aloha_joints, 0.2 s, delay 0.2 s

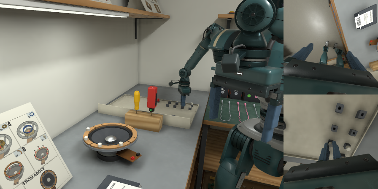R joints 69 137 -137 89 121 -33 -44, -125 -620 36, -1 0 -100, -48 -88 0, 13. L joints 101 32 -84 96 -79 101 -115, 457 120 335, 0 0 -100, 0 -100 0, 110. Torso joints 470. Base. Camera 852 353 524, -53 -79 -30, -83 55 2
[1.769, 0.566, -1.458, 1.678, -1.378, 1.768, -2.001, 1.00, 1.200, 2.391, -2.383, 1.549, 2.111, -0.572, -0.759, 0.12, 0.470, 0.000, 0.000, 0.000]

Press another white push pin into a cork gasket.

[1.769, 0.567, -1.458, 1.679, -1.378, 1.768, -2.001, 1.00, 1.185, 2.401, -2.365, 1.557, 2.114, -0.583, -0.762, 0.00, 0.470, 0.000, 0.000, 0.000]
